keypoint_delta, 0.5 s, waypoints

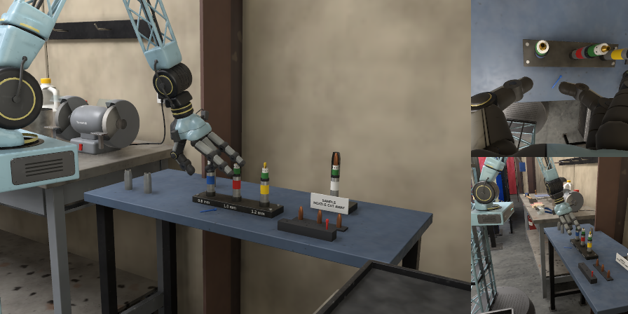R -97 336 1413, 26 95 17, 81 -12 -57, 44, tips 0 -42 167, 30 125 157, 0 26 160, -30 124 157. Camera 449, 0 20 98, 100 0 0

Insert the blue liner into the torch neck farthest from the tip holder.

R499509492522496496486502511t500514491i500500501m500495499r500500500
